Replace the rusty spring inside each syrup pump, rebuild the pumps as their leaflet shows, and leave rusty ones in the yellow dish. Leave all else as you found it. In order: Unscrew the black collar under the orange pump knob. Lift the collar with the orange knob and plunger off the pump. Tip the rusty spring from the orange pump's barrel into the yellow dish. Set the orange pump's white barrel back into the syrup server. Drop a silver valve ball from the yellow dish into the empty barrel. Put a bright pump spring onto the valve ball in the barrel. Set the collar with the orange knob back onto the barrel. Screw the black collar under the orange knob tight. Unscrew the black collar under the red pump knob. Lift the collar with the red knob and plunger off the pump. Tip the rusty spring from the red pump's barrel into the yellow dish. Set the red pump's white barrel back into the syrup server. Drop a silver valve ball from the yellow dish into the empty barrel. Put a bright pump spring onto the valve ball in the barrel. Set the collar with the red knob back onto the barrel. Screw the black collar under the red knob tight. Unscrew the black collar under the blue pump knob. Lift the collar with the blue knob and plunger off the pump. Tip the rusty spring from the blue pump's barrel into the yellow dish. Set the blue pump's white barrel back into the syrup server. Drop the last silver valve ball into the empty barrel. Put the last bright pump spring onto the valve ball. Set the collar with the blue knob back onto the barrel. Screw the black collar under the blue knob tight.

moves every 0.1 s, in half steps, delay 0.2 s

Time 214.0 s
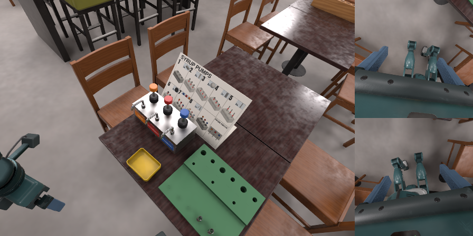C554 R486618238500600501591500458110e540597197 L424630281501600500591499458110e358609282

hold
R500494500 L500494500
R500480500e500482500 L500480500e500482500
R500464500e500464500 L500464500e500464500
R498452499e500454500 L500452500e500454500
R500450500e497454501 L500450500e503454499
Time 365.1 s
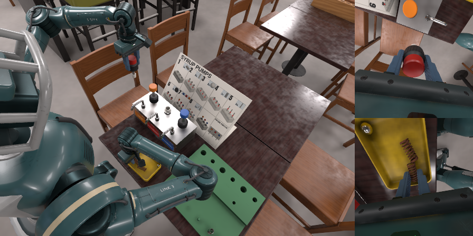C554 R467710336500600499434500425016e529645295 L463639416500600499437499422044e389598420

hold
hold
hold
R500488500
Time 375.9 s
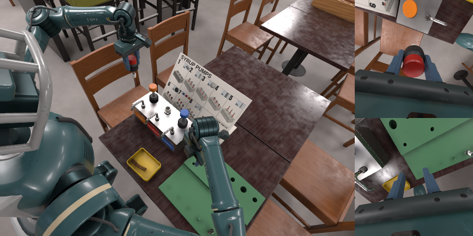C554 R531664311501600501550500414040e534620240 L463639416500600499437499422044e389598420

R541518371
R543522371
R545530375
R543550389
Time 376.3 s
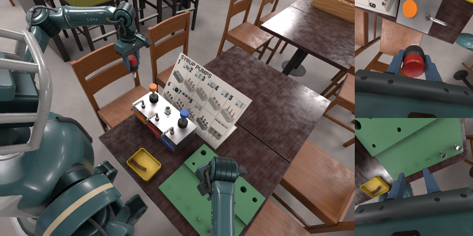C554 R539668287501600501551500414040e519620214 L463639416500600499437499422044e389598420

R535576413e448496456
R524588440e471500477
R511584470
R504566488
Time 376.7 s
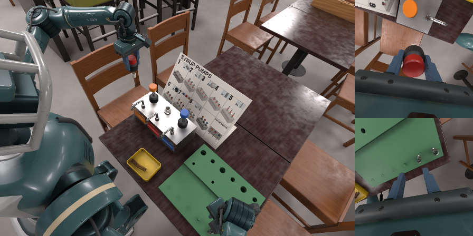C554 R547684267501600500550500414040e507619204 L463638416500600499437499422044e389598420

R499546497
R499522502
R499508502
hold
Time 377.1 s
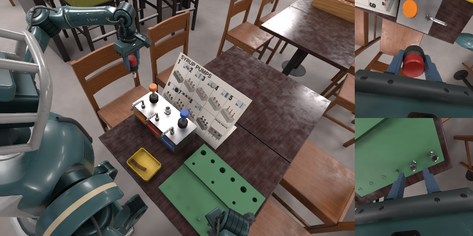C554 R547693267501600500551499414040e508618205 L463639416500600499437499422044e389598420

hold
hold
R500510500
R500524500
R498534499
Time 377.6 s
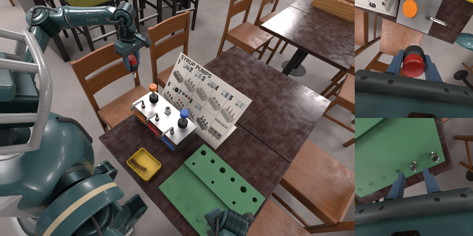C554 R547694267501600500551499414040e508618205 L463639416500600499437499422044e389598420

R498536499
R500530500
R502522501500500500469
R501512498
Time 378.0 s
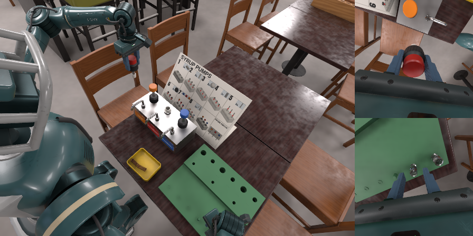C554 R547701267501600500551499414040e510619206 L463639416500600499437499422044e389598420

R500504500
R500500500
hold
hold
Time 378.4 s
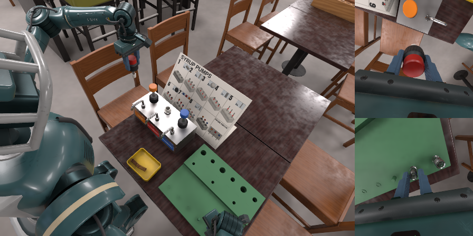C554 R547702267501600500550499414017e511619207 L463639416500600499437499422044e389598420

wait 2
R500488500
R500472500
R500450500
R500430500
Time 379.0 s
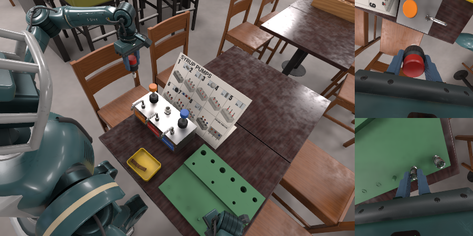C554 R547701267501600500551499414016e510619206 L463639416500600499437499422044e389598420

R500408500e481502484
R499394502e484506487
R497388510
R491392522
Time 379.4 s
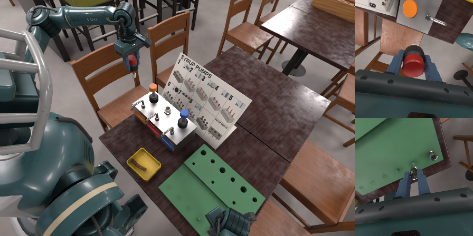C554 R547684267501600500550499414016e506619203 L463638416500600499437499422044e389598420

R483408552
R474426579
R466452604
R457472620
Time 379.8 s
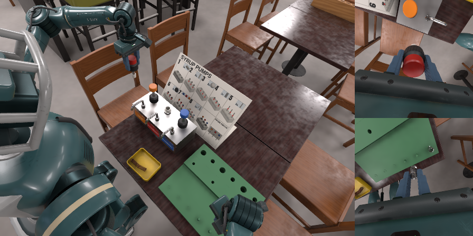C554 R544663274501600500550499414016e513619208 L463639416500600499437499422044e389598420

R456482628
R458482627e570496609
R459484625e560490616
R457486624
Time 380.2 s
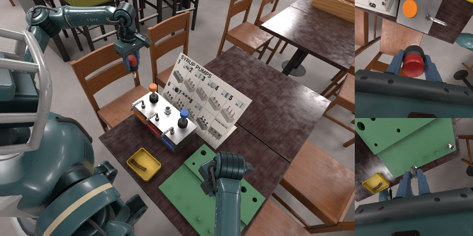C554 R534656302501600499550499414016e529619230 L463638416500600499437499422044e389598420

R457488624
R458488622
R458490622
R457490624e501470622
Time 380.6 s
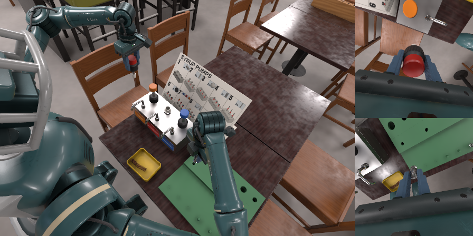C554 R526653326501600499550499414016e538617257 L463639416500600499437499422044e389598420

R459488625e489460620
R460486623e478468619
R457486624
R456484623
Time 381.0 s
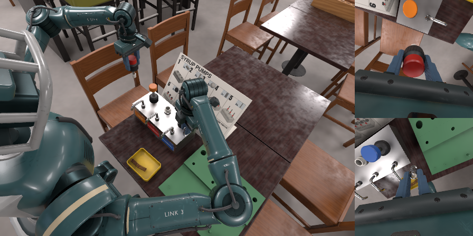C554 R517651352501600499550499414016e536611284 L463639416500600499437499422044e389598420

R456484619
R458490609503500499500
R468510589
R481530569
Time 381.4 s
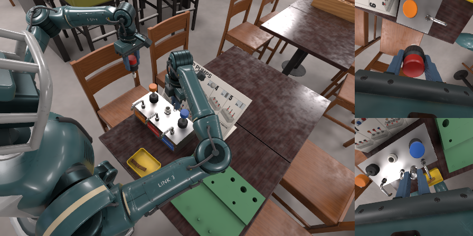C554 R507647377501600499550499414016e525608309 L463639416500600499437499422044e389598420

R493558541
R497576519
R499574506
R499560502
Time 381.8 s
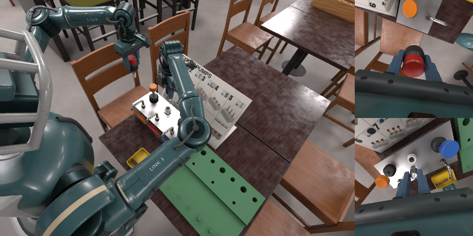C554 R503656390501600499550499413016e519613317 L463639416500600499437499422044e389598420

R500542500
R501530498
R501516498
hold
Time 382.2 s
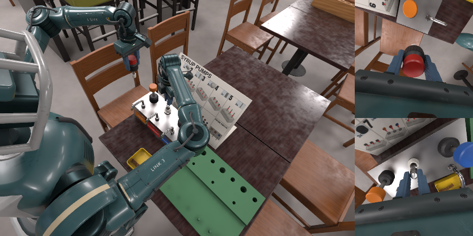C554 R503668390501600500550499414016e520618317 L463639416500600499437499422044e389598420

R500500500
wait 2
R501504503
R501508503
R502510501
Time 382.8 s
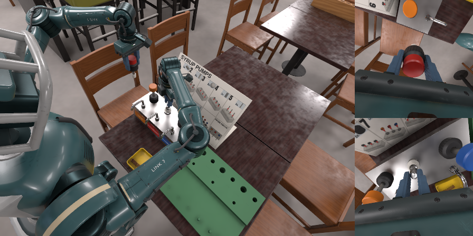C554 R503669390501600500550500414016e520618317 L463639416500600499437499422044e389598420

R500508500
R498508499
hold
R496510498
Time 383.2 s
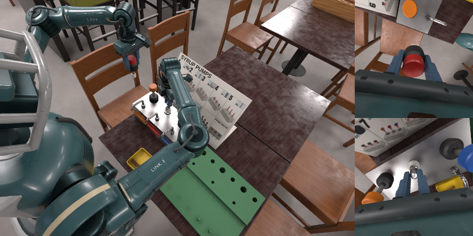C554 R503670391501600500550500414016e520619317 L463638416500600499437499422044e389598420

R495510497
R496512498
hold
R500516500
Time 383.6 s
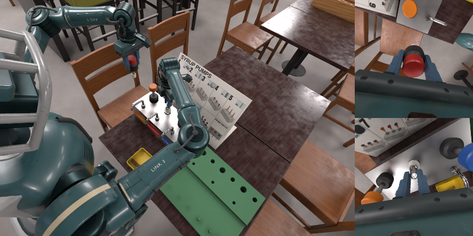C554 R502670390502600500550500414016e520619317 L463638416500600499437499422044e389598420

R502518501
hold
hold
hold
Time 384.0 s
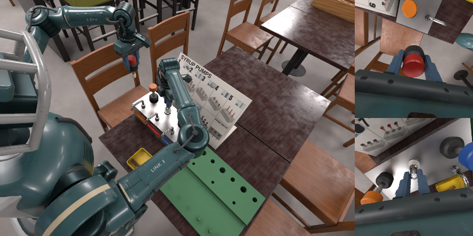C554 R502670390501600500550500414016e520619317 L463638415500600499437499422044e389598420

R502512501
R503506499
R503500499
R503496499
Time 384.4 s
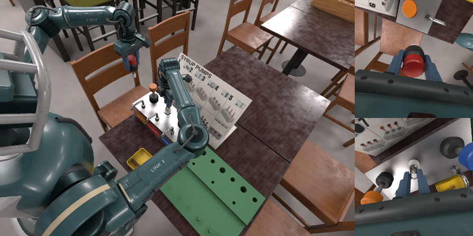C554 R502670390501600500550500414016e520619317 L463639416500600499437499422044e389598420

R502494501
hold
hold
hold
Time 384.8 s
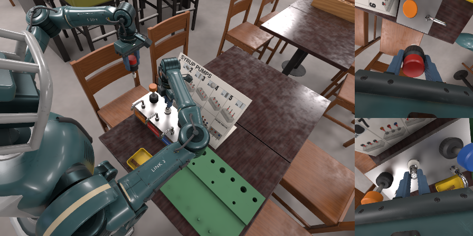C554 R502669390501600500550499414016e520618317 L463638416500600499437499422044e389598420

R503504499
R504508500
R503510499
R500508500
hold
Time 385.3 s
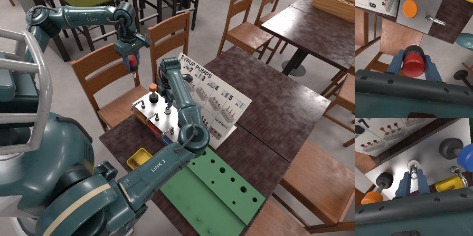C554 R503670390501600500550500414016e520619317 L463638416500600499437499422044e389598420

R498508499
R496510498
R495510497
R496512498
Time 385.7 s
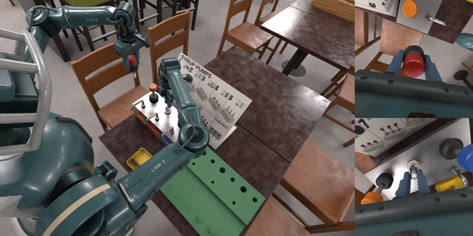C554 R503670390502600500550499414016e520619317 L463638416500600499437499422044e389598420

R498512499
R500516500
R502518501
hold
hold
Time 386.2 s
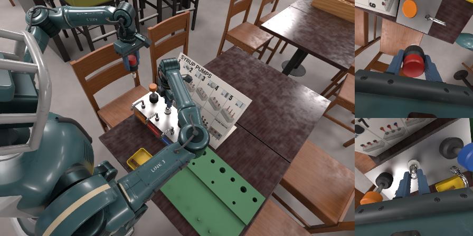C554 R502670390501600500550500414016e520619317 L463638415500600499437499422044e389598420

R502512501
R502506501
R502502501
R502496501
